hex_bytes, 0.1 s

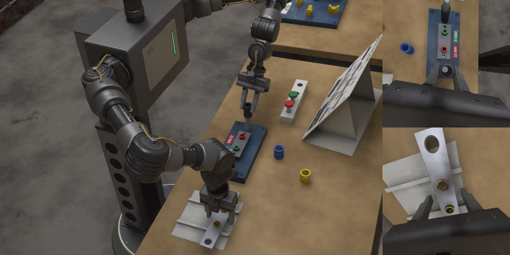R -29 1276 994, 0 100 0, 90 0 -43, 68. L 96 1162 1398, -26 88 -40, -84 0 55, 32. Base. Camera 1304, -6 66 75, 100 10 0

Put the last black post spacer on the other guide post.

80080080080080080060B7CD800862800800800C40800800800
